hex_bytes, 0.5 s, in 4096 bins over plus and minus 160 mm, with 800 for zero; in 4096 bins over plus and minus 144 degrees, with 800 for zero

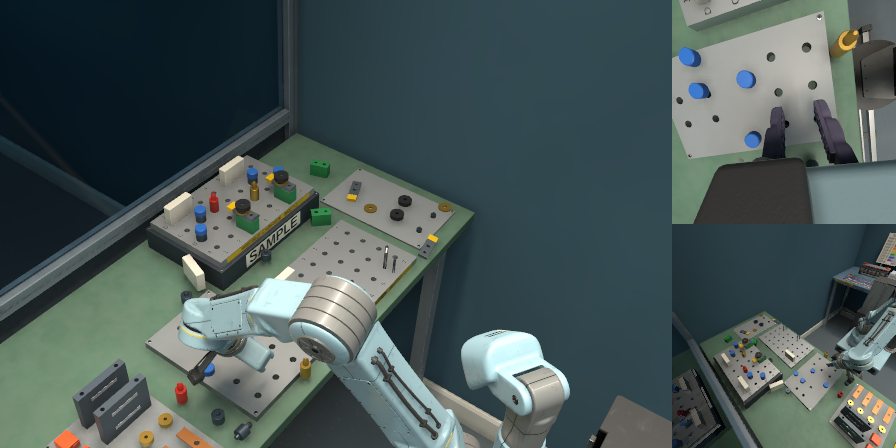R -127 1116 909, 31 86 41, 80 1 -60, 30. Base. Camera 2070, 2 66 75, 100 -4 0

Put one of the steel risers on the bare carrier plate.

2E2A8670E7FB7F880886A800800800
